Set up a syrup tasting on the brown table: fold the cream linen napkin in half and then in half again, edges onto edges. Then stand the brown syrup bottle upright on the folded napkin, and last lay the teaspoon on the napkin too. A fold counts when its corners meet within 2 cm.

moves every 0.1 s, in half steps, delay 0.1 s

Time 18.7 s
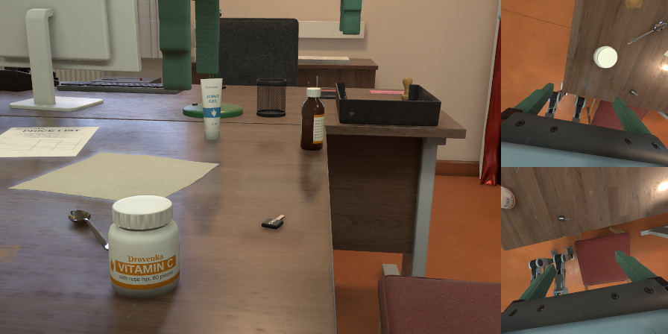C516 R534508449500600499511501599110e600471486 L489514373499600500512500599110e500473297

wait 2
R499500502
R495502504497504501500
R494504508495506502500e501512503
R492506511493506501500e505510503
R491508513492508503500e505514503
R487508516492510503500e502522505
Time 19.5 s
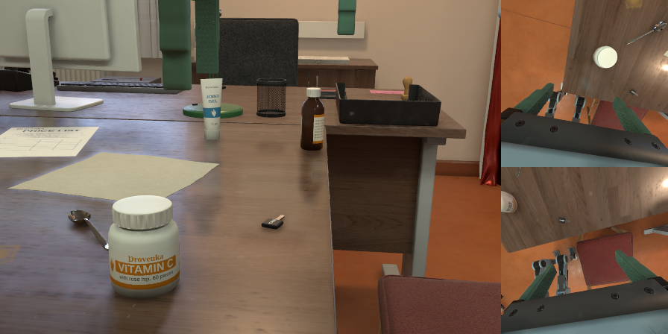C516 R533509451500600496514504599110e600473486 L489514373499600500512500599110e500473297

R485512519490512502500e503524506
R483516520487514502500e502528505
R480518521487514502500e499532506
R477520522486514502500e496536507
R475524523486516502500e493532505
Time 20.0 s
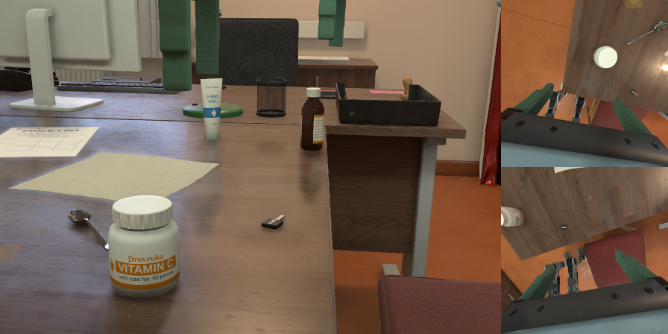C516 R528513456496599486526515596110e601480488 L489514373499600500512500599110e500473297

R472528524486516502500e493534505
R468532522484514501500e488536505
R465536520484514501500e481538506
R464538517487514500500e474536502
R461540514488512498500e471538503
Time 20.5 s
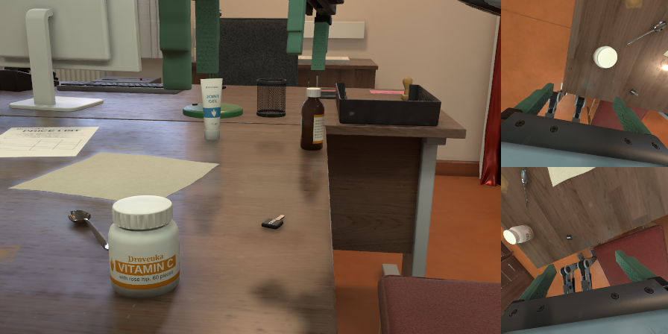C516 R520521462493596472539529588110e597490489 L489514373499600500512500599110e500473297

R458542512488512496500e466532500 Le502496501
R454544510491512495500e462528500
R454544506491510495500e461528498
R453544503494508495500e457524496
R452542502497508494500e455512495
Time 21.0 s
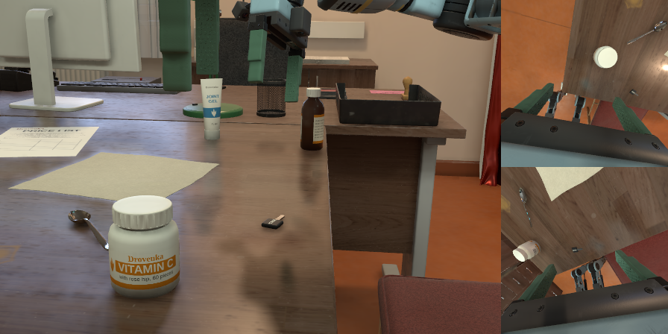C516 R509532465493593463549536579110e588499489 L489514373499600500512500599110e500473297

R453540500498506495500e452508493
R454536501503506495500e455504492
R453534503505506494500e451498490
R453530503508506493500e452496488
R456524506510504494500e455490488
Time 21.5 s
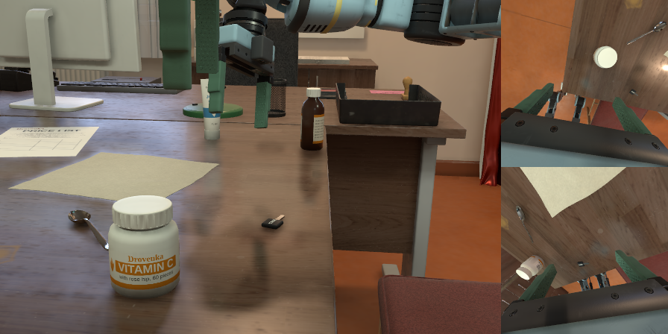C516 R495543465496593463556533576110e574501487 L489514373499600500512500599110e500473297

R459518510512504495500e457486487
R462512512513504496500e455484486
R465510516515504497500e462480487
R467504519515504497500e464478486
R468498522517506498500e469474486
